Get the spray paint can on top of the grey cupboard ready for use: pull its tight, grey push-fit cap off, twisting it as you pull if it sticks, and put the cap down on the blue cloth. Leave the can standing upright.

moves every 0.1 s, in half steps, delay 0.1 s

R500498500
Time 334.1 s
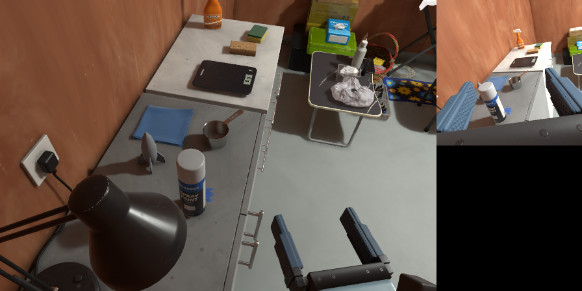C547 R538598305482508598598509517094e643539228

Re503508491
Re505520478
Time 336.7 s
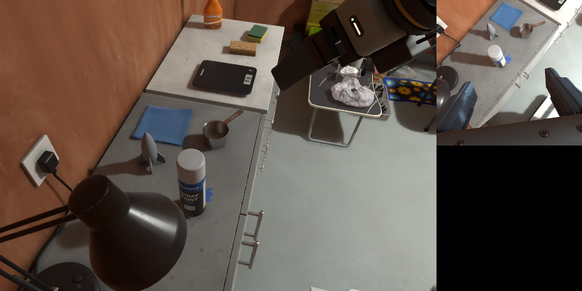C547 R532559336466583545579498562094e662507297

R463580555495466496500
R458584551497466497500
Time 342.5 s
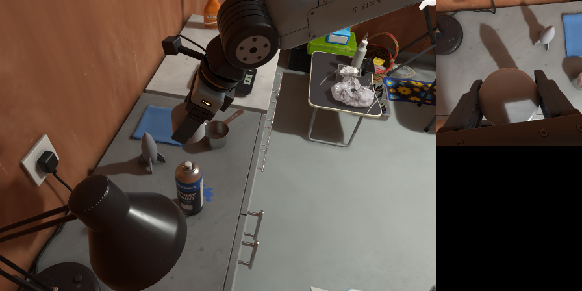C547 R489610363454589505511500599067e623528366

hold
hold
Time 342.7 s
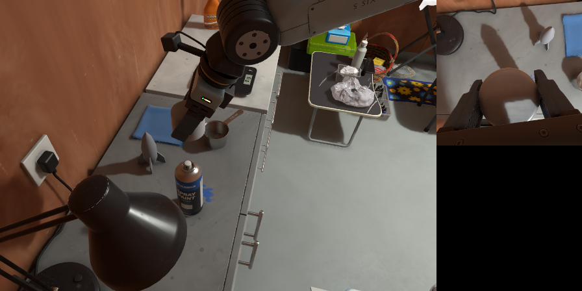C547 R489610363454589505511500599067e623529366

hold
hold
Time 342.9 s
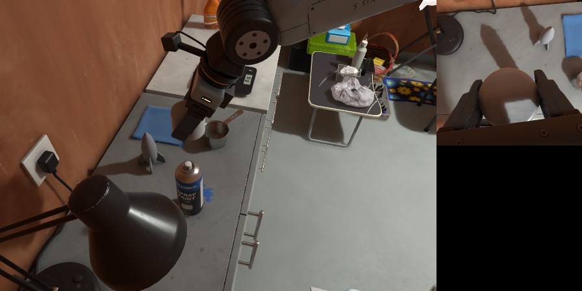C547 R489610363454589505511500599067e623529366

R494502517500502500500
R486510537500506500500
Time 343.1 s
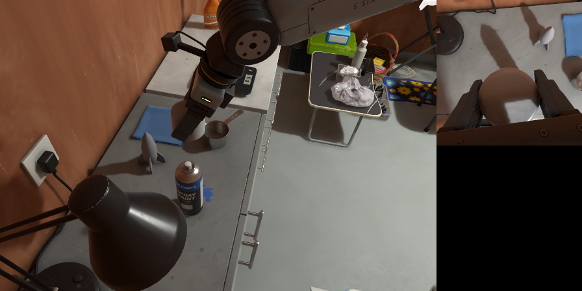C547 R488610364454589505512500599067e622529366

R476520566500510500500
R470526583500514500500
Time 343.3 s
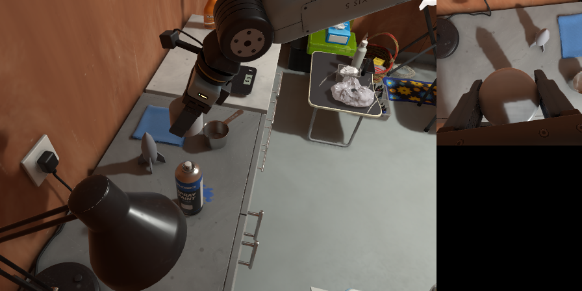C547 R486612371454589507515500599067e620531369

R467532599502516501500
R467532601501516503500
